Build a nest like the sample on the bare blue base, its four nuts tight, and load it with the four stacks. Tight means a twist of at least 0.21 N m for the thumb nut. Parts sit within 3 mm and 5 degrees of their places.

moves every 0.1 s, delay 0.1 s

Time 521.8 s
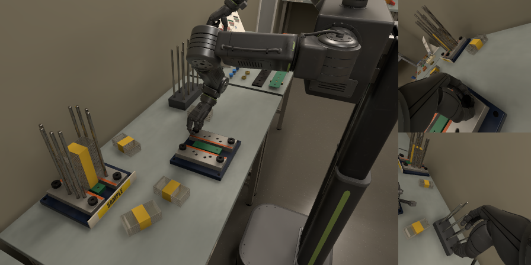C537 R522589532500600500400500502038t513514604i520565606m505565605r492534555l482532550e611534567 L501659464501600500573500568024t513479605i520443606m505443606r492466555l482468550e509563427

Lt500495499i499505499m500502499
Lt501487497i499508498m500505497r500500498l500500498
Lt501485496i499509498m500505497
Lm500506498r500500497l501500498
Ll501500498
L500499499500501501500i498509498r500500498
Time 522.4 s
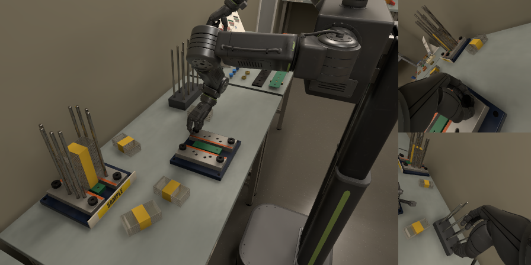C537 R522589532500600500400500502038t513514604i520565606m505565605r492534555l482532550e611534567 L501659464501600500573500568021t512478604i520445606m505444605r492466553l483468548e509563427

L500499499500507501500t501486496m499507497r500500498l500500498
L501499499500515500500r500500498l500500498
L501500499500527500500t502485496i499509497r500500498l500500498
L501500498500537500500r500500498l500500498e495493485
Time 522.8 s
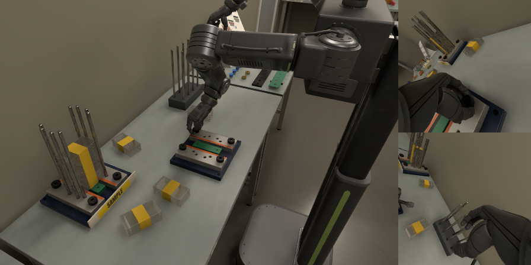C537 R522589532500600500400500502038t513514604i520565606m505565605r492534555l482532550e611534567 L501659464500600499580500560021t513478604i520445606m504445605r492466551l483468546e509563426

L501500498500545500500r500499498e493492479
L501500498500550500500t501483495i499510497l500499499e490497467
Re499501500 L501500499500552499500t500482495i498510497m501507498e490505454
L501500499500552499500r499499499e491514442
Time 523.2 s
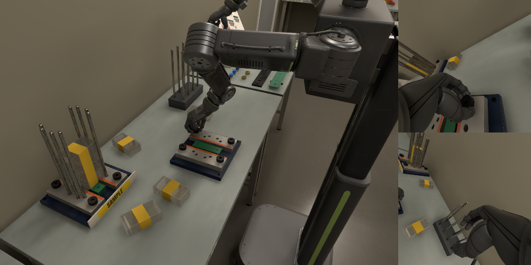C537 R522589532500600500400500502038t513514604i520565606m505565605r492534555l482532550e611534567 L501659464500600499599500511020t513478604i521446606m504445605r492466548l483467544e507560420

L501500499501552500500l500499499e494518435
L501500498501552500500e499519435
L501500498501553500500e503517438
L500500498501552500500e506512447
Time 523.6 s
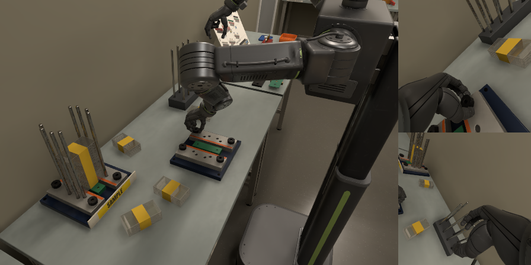C537 R522589532500600500400500502038t513514604i520565606m505565605r492534555l482532550e611534567 L501659464500600498587499451020t512478604i520445606m505445605r491465548l482466543e504565400

L500500498501549500500t502482495r500499499l500499500e505502465
L500499498501545500500e502490485
L500499499501538500500e498482501
Re499501499 L500499499501532500500e497480510
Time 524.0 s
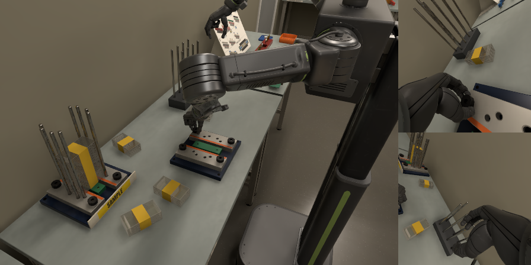C537 R522588532500600500400500502038t513514604i520565606m505565605r492534555l482532550e611534567 L501659463499600499546499411020t513478604i520445606m505445605r491464547l482465543e506566387

L500499499501526499500
L500499499500523499500
L500500499500521500500
L500499500500520500500
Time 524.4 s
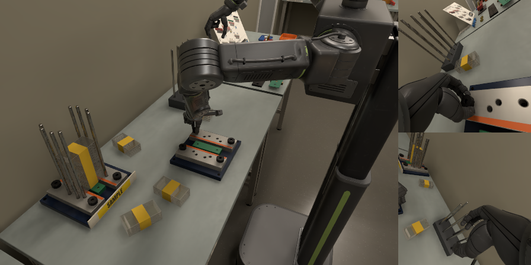C537 R522588532500600500400500502038t513514604i520565606m505565605r492534555l482532550e611534567 L501659463499600500516500401020t513478604i520445606m505445605r491464547l482465543e505560390

L500499500501518500500
L500500499500516500500e499495513
L500500499500516500500e499501506
Re498500500 L500499499499518500500e500504503
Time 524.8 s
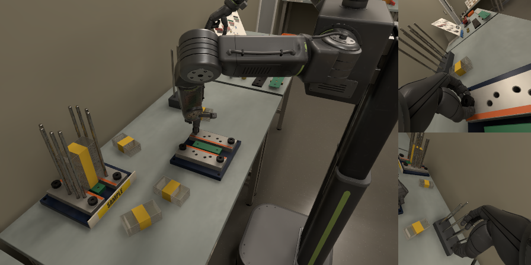C537 R522588532500600500400500502038t513514604i520565606m505565605r492534555l482532550e611534567 L501659463499600501494501400020t514478605i520445606m505445605r491464547l482465543e505557394

L500499499499521500500t499482494e499507503
Re499503499 L500499499499525500500
L500499499500529500500
Re499503499 L501499500501534500500e500519504
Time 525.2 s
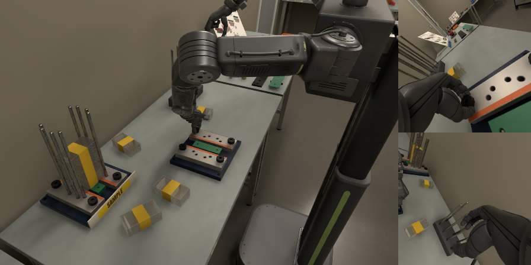C537 R522589532500600500400500502038t513514604i520565606m505565605r492534555l482532550e611533567 L501659463500600500468500405020t514478604i520445606m505445605r491464547l482465543e504558396

L500498500501540500500e500526506
L500499500500546500500e502532509
L500499499500550500500
L500499499500551500500
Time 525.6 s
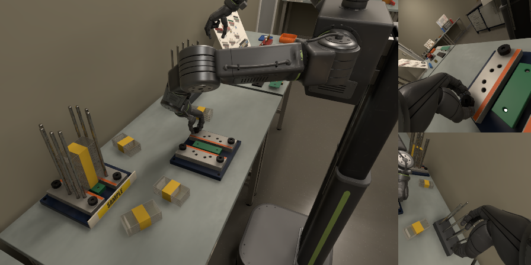C537 R521588532500600500400500502038t513514604i520565606m505565605r492534555l482532550e611534567 L500659463500600500427500431020t513477604i520445606m506444605r491464547l482465543e504565397

L500499500500549500500
L500499500501543500500
L500499500501533500500
L500499500501520500500
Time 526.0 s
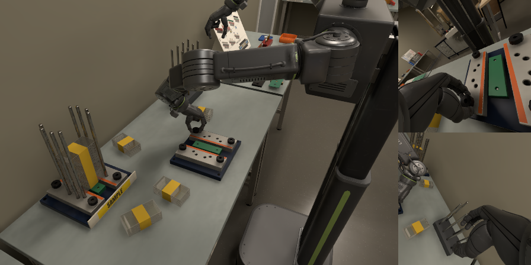C537 R522589533500600500400500502038t513514604i520565606m505565605r492534555l482532550e611534567 L500659463500600500402500480020t512477604i520445606m506444606r491464547l482465543e505571408

hold
L501499500500503500500
hold
hold
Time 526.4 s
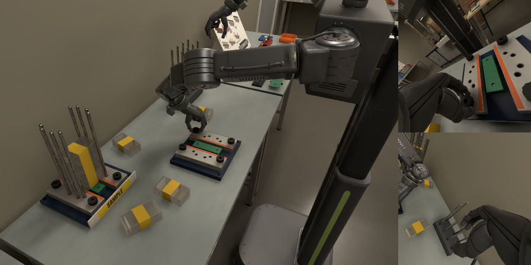C537 R522588532500600500400500502038t513514604i520565606m505565605r492534555l482532550e611534567 L500659464500600500400500493020t512477604i520445606m506444606r491464547l482465543e506572412

Lt501489497i499508498m500506498
Lt500497500i500502500m500501500
Lt500501500i500499500m500499500
Lt500501500i499498500m500498500
L500499499t500502500m500498500
Lt500502500i500498500m500498500
Lt500506500i500493500m500494500r500500501l500500501
Lt500506500i500491499m500494500r500503503l500501503
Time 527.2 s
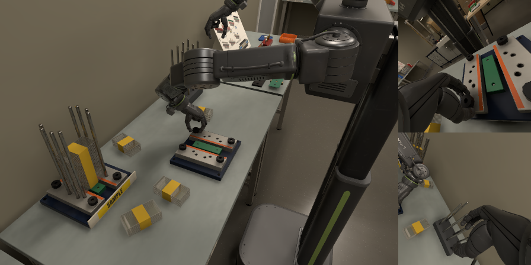C537 R522589532500600500400500502038t513514604i520565606m505565605r492534555l482532550e611534567 L500659464500600500400500493027t512480604i520441606m506440606r491464547l482465543e506572412

Li500494499m500496499r500502505l500501502
Li500499499r500501503l501502504
Lr500500502l500500503
Lr500500502
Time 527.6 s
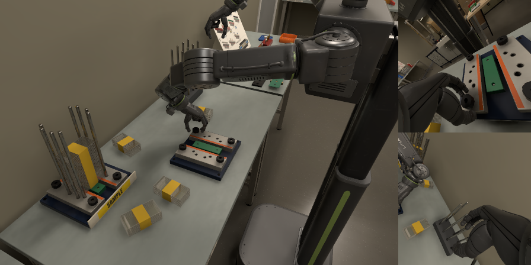C537 R522589532500600500400500502038t513514604i520565606m505565605r492534555l482532550e611534567 L500659464500600500400500493038t512485604i520434605m506436605r492466551l482466546e506572412

Ll500500501
Lr500500502l500500501
L502500499500497500500r500500502
L502500499500488500500l500500501
L502499499500477500500r500500502l501501501
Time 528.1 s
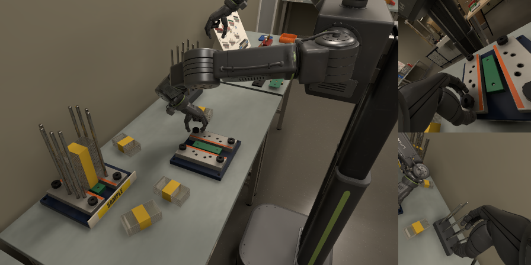C537 R522589532500600500400500502038t513514604i520565606m505565605r492534555l482532550e611534567 L500659464500600500400500492038t512486604i520435605m506435605r492466554l482466549e506572412

L501499499500463501500r500500501
L501499499501453501500
L500499498501447500500
L501499498501447499500
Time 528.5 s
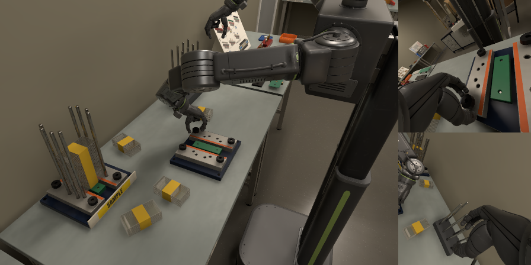C537 R522589532500600500400500502038t513514604i520565606m505565605r492534555l482532550e611534567 L500659464499600500410499456038t512486604i520435605m506435605r492466555l482467550e505570403

L501499498501451499500
L501499499501458500500
L501499500501465500500
L501499500501470500500
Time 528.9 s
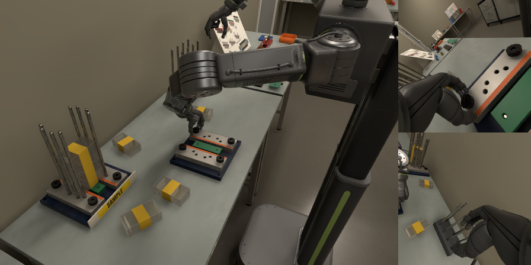C537 R522588532500600500400500502038t513514604i520565606m505565605r492534555l482532550e611534567 L500659463499600500450500414038t512486604i520435605m506435605r492466555l482467550e505566392

L501499500500474500500
L501500499500477500500
L501500499500480500500
L502499500501483500500
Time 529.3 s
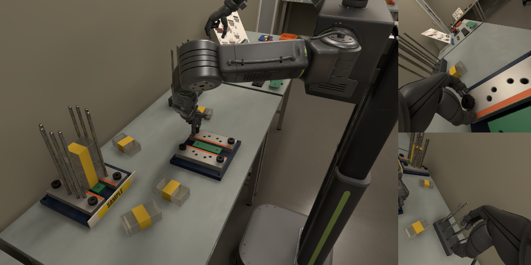C537 R522589532500600500400500502038t513514604i520565606m505565605r492534555l482532550e611534567 L500659463500600500481500402038t512486604i520435605m506435605r492466555l482467550e505560392

L501499500501484500500
L501499499500482501500e500495503
L500499499499479500500e500500499
L501500498498476500500e501504494
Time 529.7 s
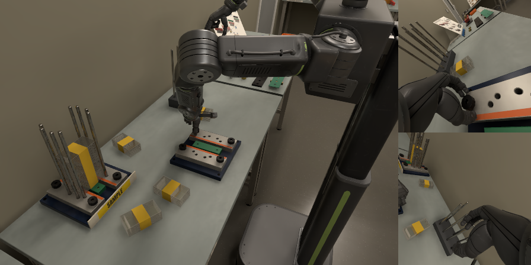C537 R522588532500600500400500502038t513514604i520565606m505565605r492534555l482532550e611534567 L500659464500600501502501400038t512486604i520435605m506435605r492466555l482467550e505557394

L501499497498473500500e500509490
L502500498500469500500e502521484
L501498500500463500500e504532478
L501501499500455500500e507546477
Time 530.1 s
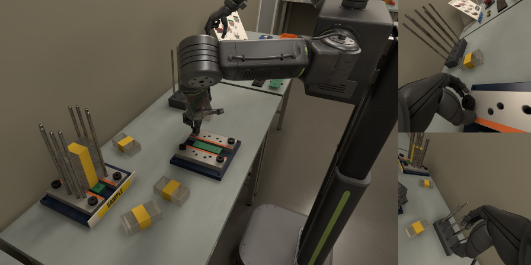C537 R522588532500600500400500502038t513514604i520565606m505565605r492534555l482532550e611533567 L501658464499600500532500405038t512486604i520435605m506435605r492466555l482467550e505559391

L501500498500449500500
L501500498500445501500
L501500499500443501500e502530523
L501500500500442501500e500522536
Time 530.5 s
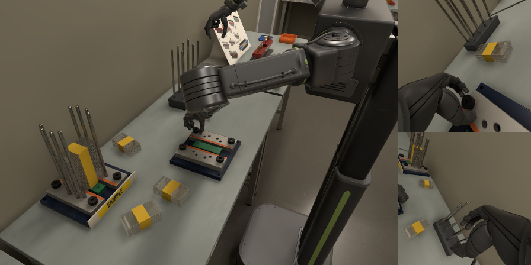C537 R522588532500600500400500502038t513514604i520565606m505565605r492534555l482532550e611533567 L501659463501600499578499438038t512486604i520435605m506435605r492466555l482467550e507574386

L502500501500442500500e495499556
L502500502500442501500e494471576
L500498501500442502500e499457585
L498496500499446503500e506460575
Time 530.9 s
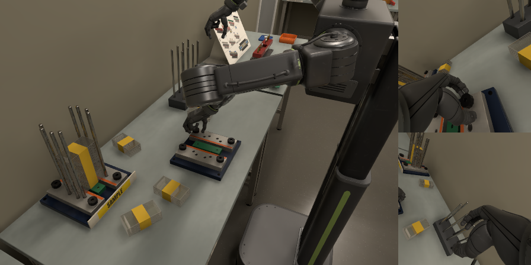C537 R522589532500600500400500502038t513514604i520565606m505565605r492534555l482532550e611534567 L502660463503600500600497502038t512486604i520435605m506435605r492466555l482467550e506575402

L498496500499452502500e510474557
L499497500499461501500e510485541
L499498500500471501500e508491527
L499499500500483501500e505496515
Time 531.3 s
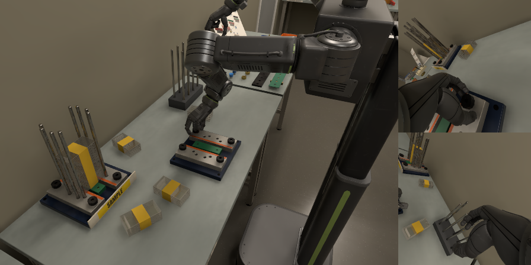C537 R522589533500600500400500502038t513514604i520565606m505565605r492534555l482532550e611533567 L501659464501600499582500557038t512486604i520435605m506435605r492466555l482467550e508565423

Le503498509
hold
hold
hold
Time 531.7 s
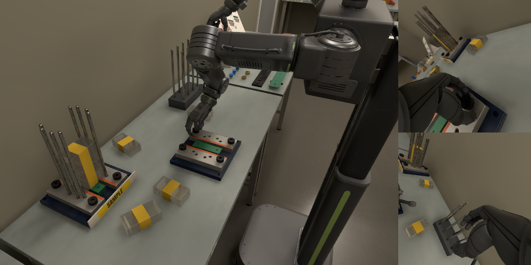C537 R522589532500600500400500502038t513514604i520565606m505565605r492534555l482532550e611534567 L501659464500600499573500568038t512486604i520435605m506435605r492466555l482467550e509563427

L501499499
hold
Lt500497500i500503500m500503500
Lt500495500i500504500m500505500
Li500504500
Lt500496500i500504500m500505500
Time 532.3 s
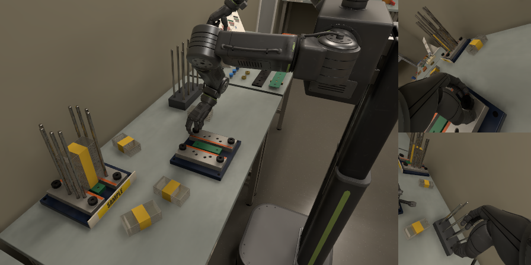C537 R522589532500600500400500502038t513514604i520565606m505565605r492534555l482532550e611534567 L501659464500600499573500568033t512484604i520437605m506438605r492466555l482467550e509563427

Lt500496500i500504500m500504500
Lt500496500i500504500m500505500
Lt500496500i500504500m500505500
Lt500501500i500504500m500499500
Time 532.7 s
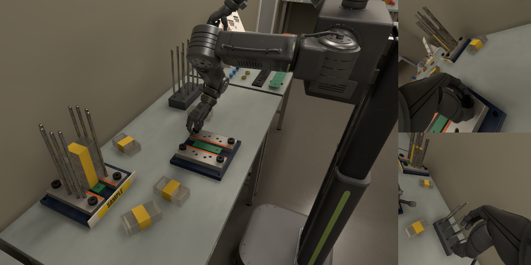C537 R522589532500600500400500502038t513514604i520565606m505565605r492534555l482532550e611534567 L501659464500600499573500568024t512479605i520443605m506443605r492466555l482467550e509563427

Lt500498499i499500500m500501499
Lt501490497i499502499m500504498r500500499
Lt502484496i499505499m499508498r500500497l500500498
Lt501486497m499507498
Lt501488497
Li499505498r500500498l501500498
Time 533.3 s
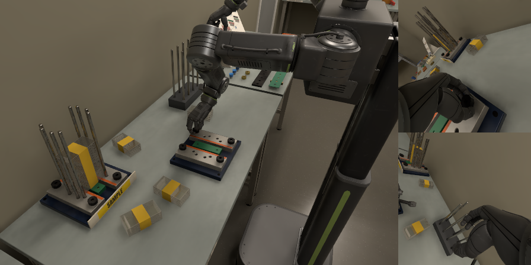C537 R522589532500600500400500502038t513514604i520565606m505565605r492534555l482532550e611534567 L501659464500600499573500568022t512478604i520444605m505444605r492466553l482467548e509563427

L500500498500501500500r500500498
L500500498500508500500r500500498l501500498
L501499498500517500500
L501499498500529500500r500500498l500500498
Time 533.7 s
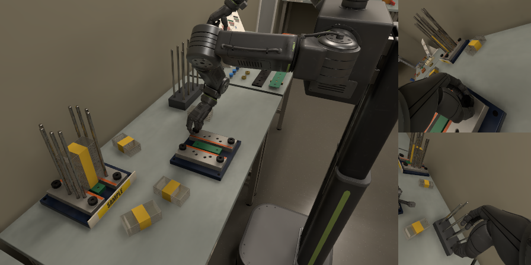C537 R522589533500600500400500502038t513514604i520565606m505565605r492534555l482532550e611534567 L501659464500600499576500564021t513478604i520444605m505444605r492467551l483467546e509563427

L500499499500539499500e493493482
L500499499500546499500t499486496i500506499r500499498e492493475
L500499498501550500500t499484496i499507499m501507498l500499499e490500463
Re498500500 L501499498501552500500t499482495m501508497e490507450
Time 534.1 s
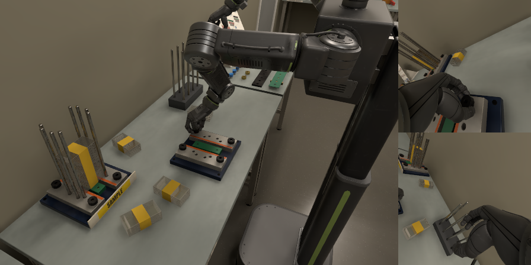C537 R522588532500600500400500502038t513514604i520565606m505565605r492534555l482532550e611534567 L501659464501600499597500524021t513478604i520444605m504444605r492466549l482467544e507560422

L501500498501553500500r500499499l500499499e491515438
L500500498501553500500i499507498e495518433
L500500498501553500500l500499499e500519435
L500499498501553500500e504516440
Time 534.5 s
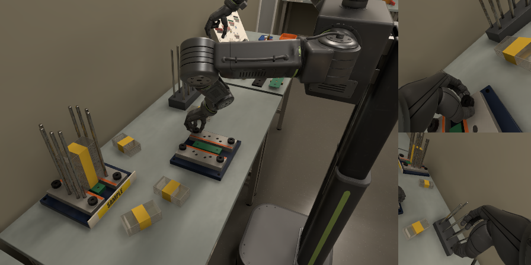C537 R522588532500600500400500502038t513514604i520565606m505565605r492534555l482532550e611534567 L501659464501600499593499462021t513477604i520444605m506444605r492465548l482466543e504564404

L500499498501552500500r499499499e506511450
L499499498501548500500
L499499499502543500500
L499499499501537500500
